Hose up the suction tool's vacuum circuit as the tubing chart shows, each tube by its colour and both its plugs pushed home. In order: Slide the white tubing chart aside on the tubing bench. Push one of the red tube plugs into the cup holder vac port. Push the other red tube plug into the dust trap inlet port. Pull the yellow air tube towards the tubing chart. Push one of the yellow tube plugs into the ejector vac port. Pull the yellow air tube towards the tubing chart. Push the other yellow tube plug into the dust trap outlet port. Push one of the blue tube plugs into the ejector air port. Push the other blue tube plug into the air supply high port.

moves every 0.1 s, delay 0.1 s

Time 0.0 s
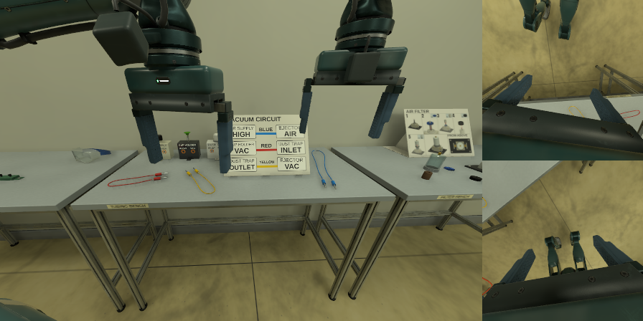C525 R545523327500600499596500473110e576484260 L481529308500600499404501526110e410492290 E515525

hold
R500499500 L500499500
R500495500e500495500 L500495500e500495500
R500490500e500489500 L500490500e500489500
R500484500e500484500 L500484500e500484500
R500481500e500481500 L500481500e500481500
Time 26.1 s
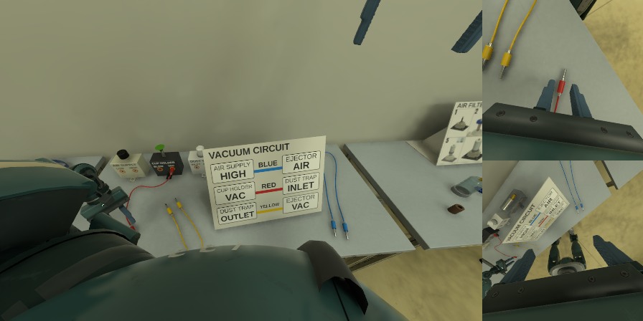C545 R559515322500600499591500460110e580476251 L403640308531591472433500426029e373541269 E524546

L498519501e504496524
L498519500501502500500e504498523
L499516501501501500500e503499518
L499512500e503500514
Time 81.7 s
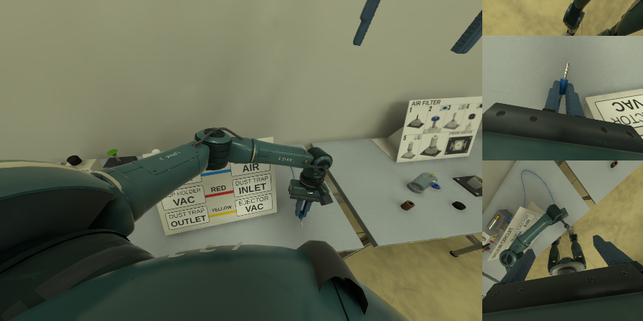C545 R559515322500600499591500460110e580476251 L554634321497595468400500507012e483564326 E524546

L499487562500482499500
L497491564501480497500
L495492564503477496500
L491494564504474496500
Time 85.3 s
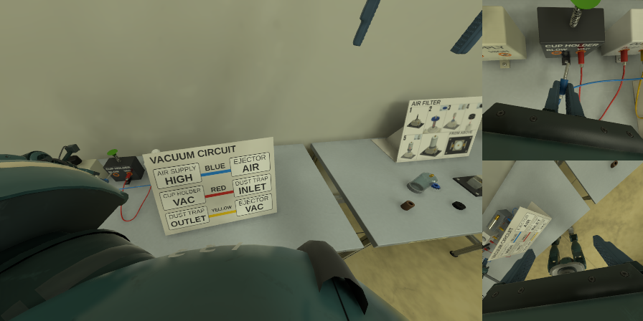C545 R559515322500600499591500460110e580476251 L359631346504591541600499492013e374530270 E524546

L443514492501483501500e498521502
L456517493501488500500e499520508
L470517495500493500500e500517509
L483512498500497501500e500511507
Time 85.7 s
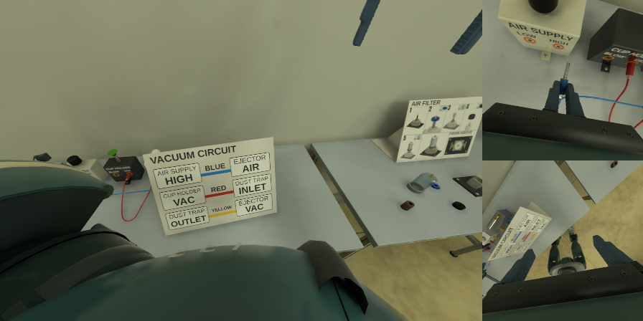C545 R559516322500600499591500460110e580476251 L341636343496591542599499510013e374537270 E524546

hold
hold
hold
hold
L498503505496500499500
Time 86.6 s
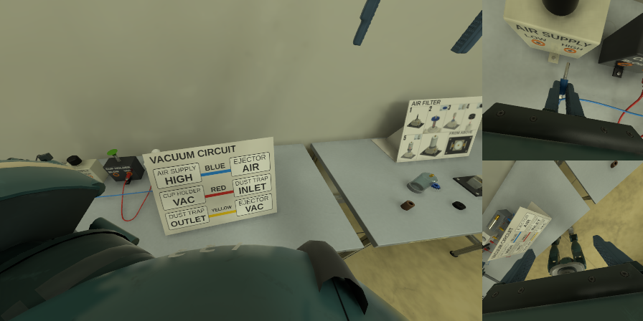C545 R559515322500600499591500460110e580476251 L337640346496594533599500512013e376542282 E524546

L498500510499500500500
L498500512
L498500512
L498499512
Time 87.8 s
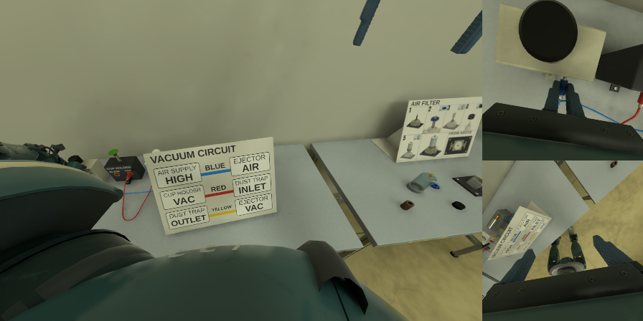C545 R559515322500600499591500460110e580476252 L336641358498596529599499511013e384548300 E524546

hold
L499499504
L500501499
hold
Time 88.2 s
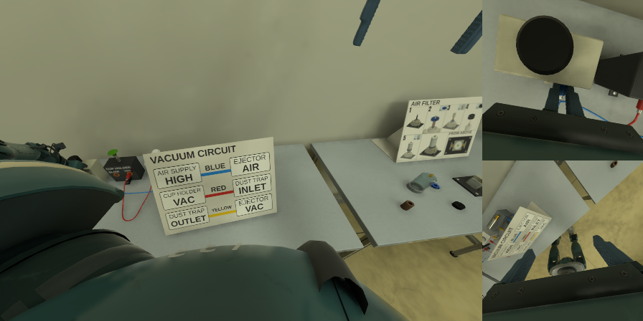C545 R559515322500600499591500460110e580476252 L336641358497595530599500512012e383547298 E524546

L501500499
hold
hold
L501500499501500500517
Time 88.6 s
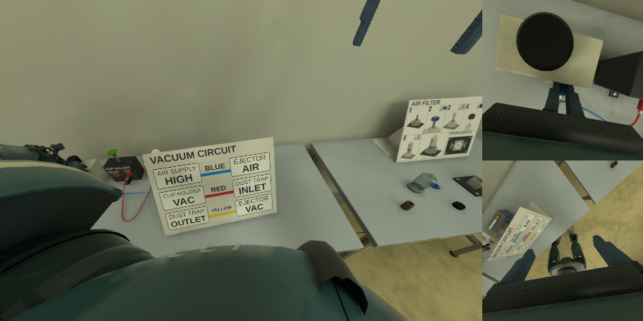C545 R559516322500600499591500460110e580476251 L336641358496595532599500512012e383546297 E524546

hold
hold
hold
L500499499
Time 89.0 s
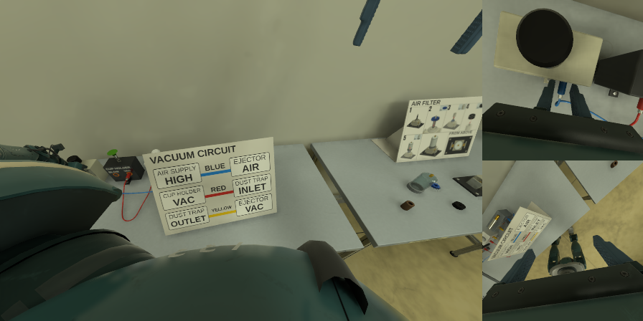C545 R559515322500600499591500460110e580476251 L336641358496595532599500512029e382546296 E524546

L500492494
L501482488
Re500500499 L502469477500500499500e481475456
L503459469
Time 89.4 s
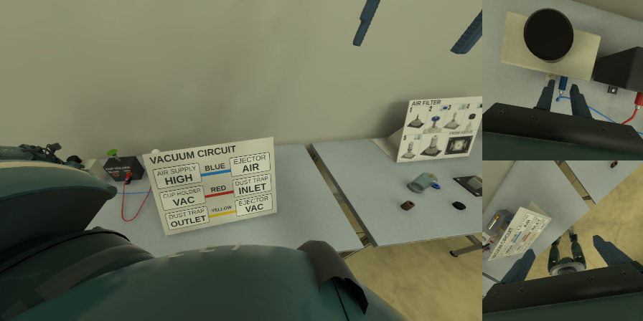C545 R559516322500600499591500460110e580476251 L336636355496594533599500512029e377540285 E524546

L503451462
L505452460
L505463464499500500500
L504475473
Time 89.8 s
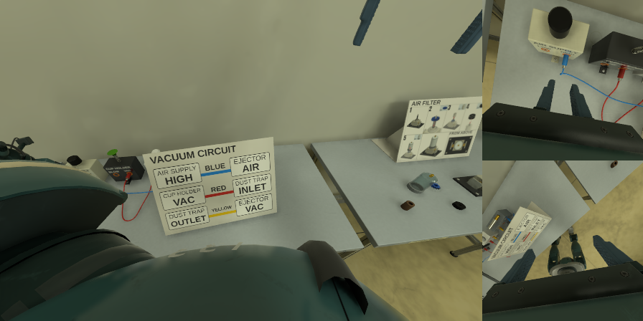C545 R559515322500600499591500460110e579476251 L338617339496594533599500512029e374525264 E524546

L502489486
L500497495
hold
L500500499
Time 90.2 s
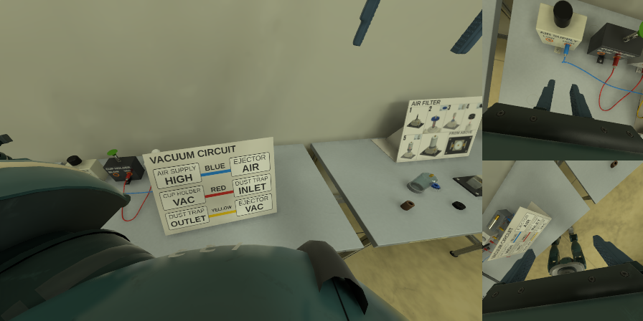C545 R559515322500600499591500460110e579476251 L339612334496595532599500512029e375522261 E524546

hold
hold
hold
hold
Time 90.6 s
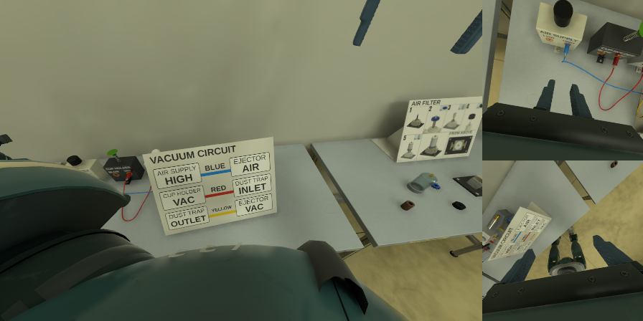C545 R559515322500600499591500460110e579476251 L339612334497595532599500512029e375522261 E524546

hold
hold
hold
hold
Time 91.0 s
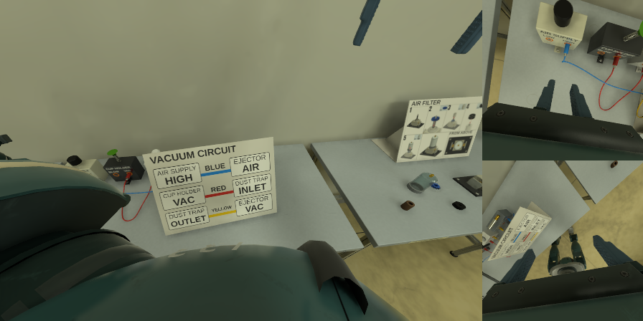C545 R559515322500600499591500460110e579476251 L339612334497595532599500512029e375522261 E524546

hold
hold
hold
hold
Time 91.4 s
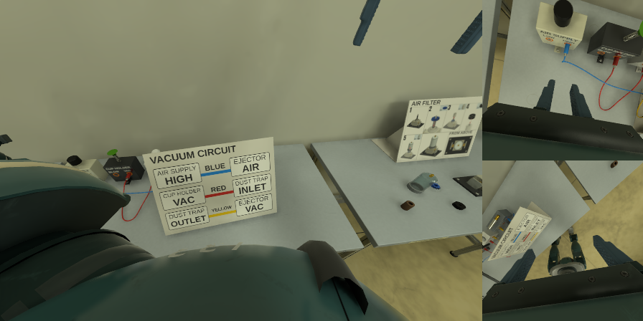C545 R559515322500600499591500460110e580476251 L339612334497595532599500512029e375522261 E524546

done
